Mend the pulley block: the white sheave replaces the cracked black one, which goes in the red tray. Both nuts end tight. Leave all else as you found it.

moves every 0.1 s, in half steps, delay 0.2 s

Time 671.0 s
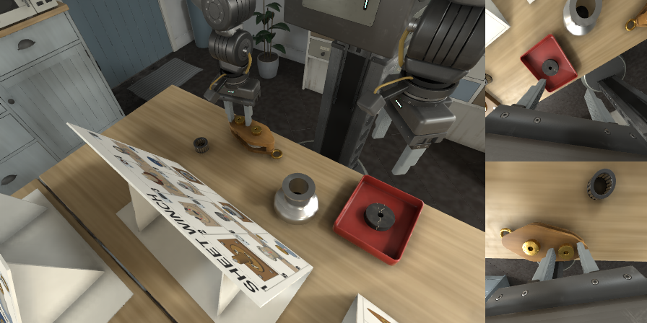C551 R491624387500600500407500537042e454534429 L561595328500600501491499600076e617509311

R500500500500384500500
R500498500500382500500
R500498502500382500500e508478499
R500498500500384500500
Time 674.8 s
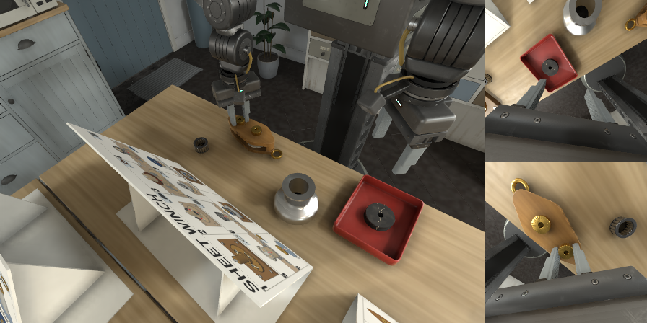C551 R491624387499600500404500471026e456530429 L561595328500600501491499600076e617509311

R500508502500526498500
hold
hold
R500508502500508500500
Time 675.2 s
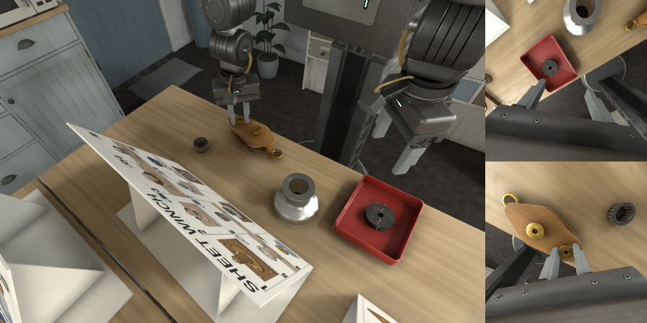C551 R491625387500600500401500488026e455531429 L561595328500600501491499600076e617509311

R500508500500516500500
R500508500502520500500
R500508502502518500500
R500508502500512500500
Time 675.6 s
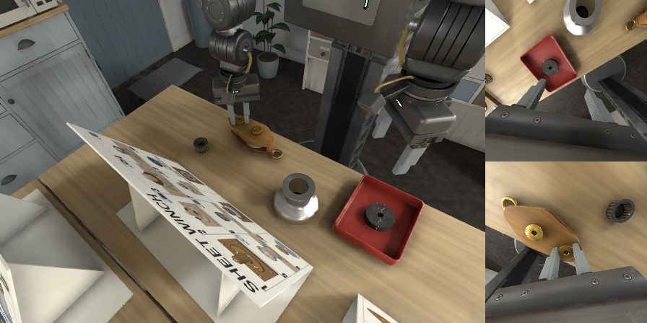C551 R491625387500600500400500494026e455531429 L561595328500600501491499600076e617509311

hold
hold
R500504500
R500500500502502500524
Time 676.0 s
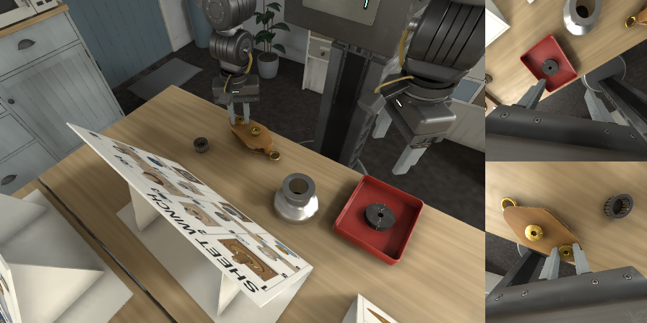C551 R491625387500600500400500500026e455532429 L561595328500600501491499600076e617509311

hold
hold
hold
hold
hold
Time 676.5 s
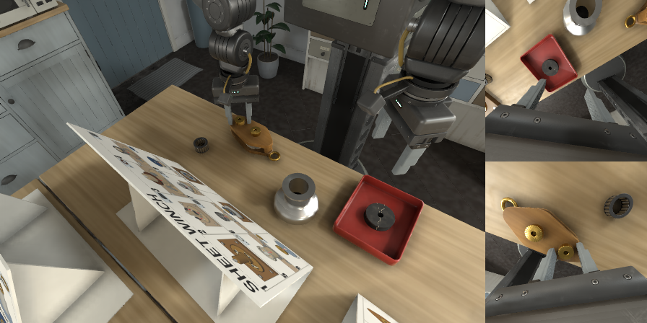C551 R491625387500600500400500501050e455532429 L561595328500600501491499600076e617509311

R500496500
R500476500
R500450500500500500540e504456510
R501424508500500500540e511420518
R505412517500500500540e510412527
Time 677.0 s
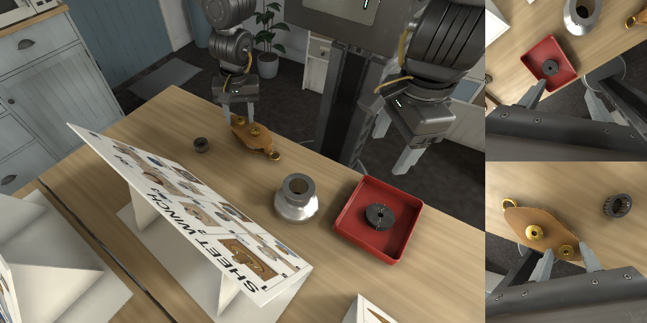C551 R491623387500600500400500501050e455530429 L561595328500600501491499600076e617509311

R509414531500496500540e502424536
R511424541500492500536e495440541
R514430548500490500500e495446543
R514430550500490500500e497446545
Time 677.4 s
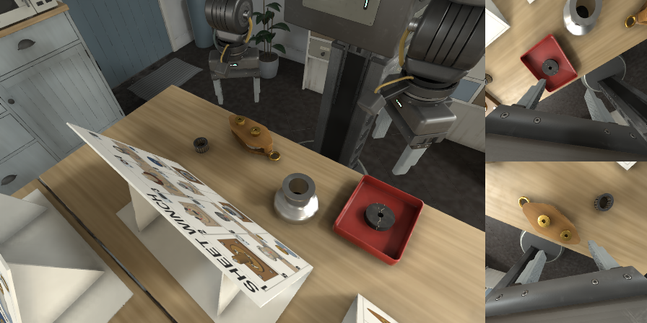C551 R493604391500600500400500499096e456512437 L561595328500600501491499600076e617508311

R516430550502490500500
R516434546502492500500
R511456529502494500500
hold
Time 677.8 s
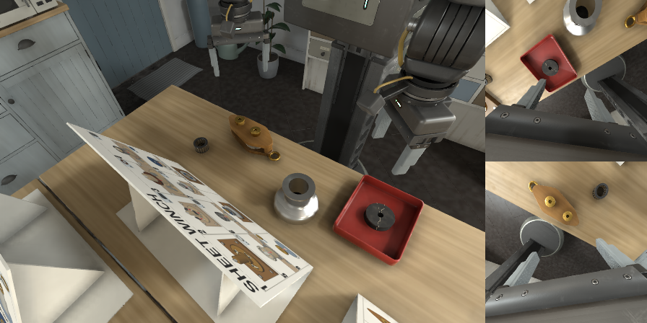C551 R495592400499600499400499493110e456503444 L561595328500600501491499600076e617508311

R500500500
hold
hold
hold
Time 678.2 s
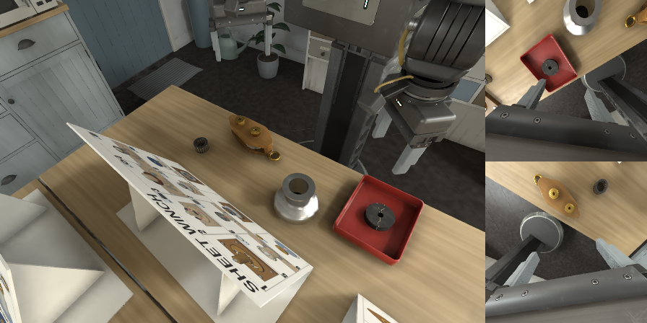C551 R496586403499600500400499491110e456499447 L561595328500600501491499600076e617508311

hold
hold
hold
hold
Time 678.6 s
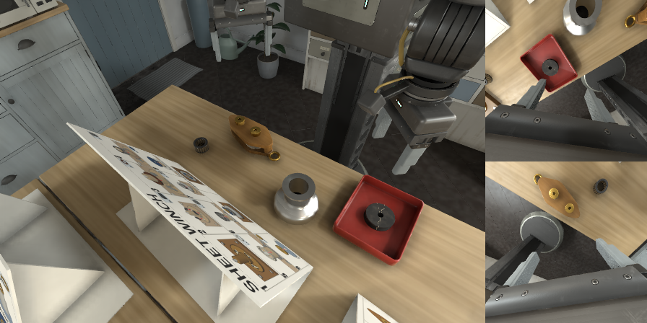C551 R496586404499600500400499491110e456499447 L561595328500600501491499600076e617508311

hold
hold
hold
hold
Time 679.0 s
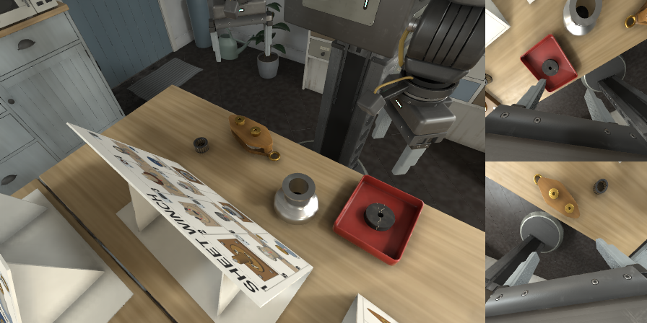C551 R496586404500600500400500491110e456499447 L561595328500600501491499600076e617508311

hold
hold
hold
hold
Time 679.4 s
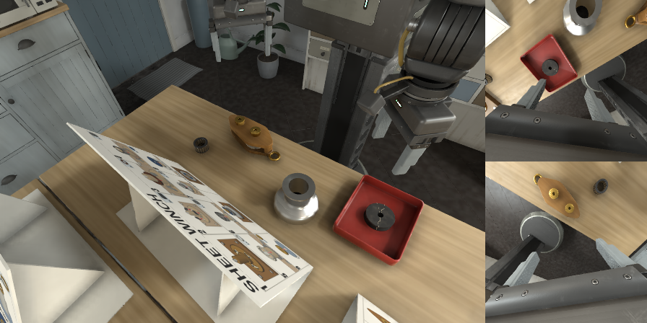C551 R496586403500600500400500491110e456499447 L561595328500600501491499600076e617508311

done
